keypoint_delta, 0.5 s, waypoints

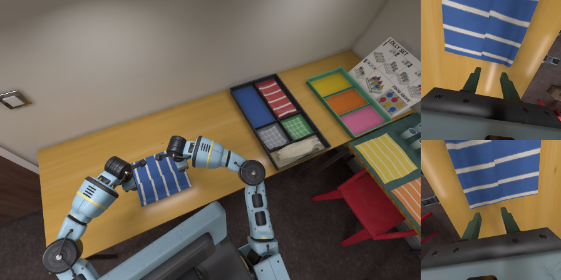R -102 990 376, 0 100 0, -41 0 91, 44. L -313 989 285, 0 100 0, 40 0 -92, 44. Base. Camera 1943, 4 89 46, 100 -4 0

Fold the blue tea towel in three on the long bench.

R499500502502501495498501503 L500500501500500498500500498 B445500500
